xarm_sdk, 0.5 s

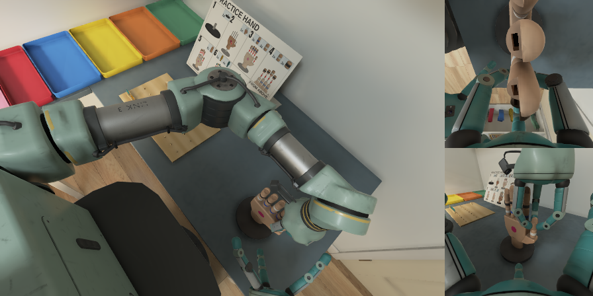R 357 -147 164, 76 64 0, 56 -66 -50, 142, tips 0 -109 127, 96 55 129, -96 55 129. L 419 -144 140, 0 0 -100, 86 51 0, 11, tips 0 13 146, 11 -6 146, -13 -8 145. Base. Camera 199 -54 690, 38 29 -88, 75 -65 11
right.set_servo_cartesian([356.7, -146.7, 163.8, -90.0, -60.0, -49.8])
right.set_gripper_position(850)
right.move_thumb(0.0, -109.1, 127.4)
right.move_index(95.6, 55.3, 128.6)
right.move_middle(-95.6, 55.3, 128.6)
left.set_servo_cartesian([418.8, -143.6, 140.1, 179.9, 0.0, 120.4])
left.set_gripper_position(65)
left.move_thumb(0.0, 13.0, 145.8)
left.move_index(11.0, -6.2, 145.7)
left.move_middle(-12.6, -7.6, 145.1)
base.move(0.0, 0.0, 0.0)

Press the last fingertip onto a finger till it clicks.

right.set_servo_cartesian([356.7, -146.6, 163.8, -90.2, -60.0, -49.7])
right.move_thumb(0.0, -109.2, 127.3)
right.move_index(95.3, 55.0, 128.9)
right.move_middle(-95.3, 55.0, 128.9)
left.set_servo_cartesian([418.2, -145.6, 139.0, 179.9, 0.1, 120.4])
left.set_gripper_position(0)
left.move_thumb(-0.5, 7.0, 142.0)
left.move_index(3.5, -2.7, 141.7)
left.move_middle(-2.6, -1.6, 139.1)
base.move(-0.1, 0.1, 0.0)
